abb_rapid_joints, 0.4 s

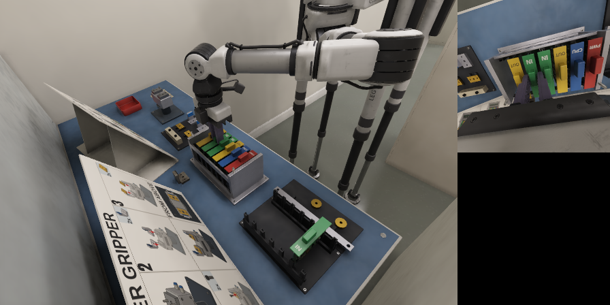R joints -55 103 86 114 -104 -88 -58, 682 -26 118, 0 0 -100, 2 100 0, 16. Torso joints 632. Base. Camera 940 423 535, -39 -62 -68, -77 62 -12
MoveAbsJ [-54.9,103.1,86.3,114.2,-103.5,-88.0,-58.3], vmax, fine, tool0;
g_MoveTo 16.0;
Set_torso [632.2];
Set_base [0.0,0.0,0.0];

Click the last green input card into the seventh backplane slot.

MoveAbsJ [-57.5,105.1,82.4,112.3,-106.9,-91.2,-54.8], vmax, fine, tool0;
Set_torso [635.7];
Set_base [-0.2,-0.1,0.0];
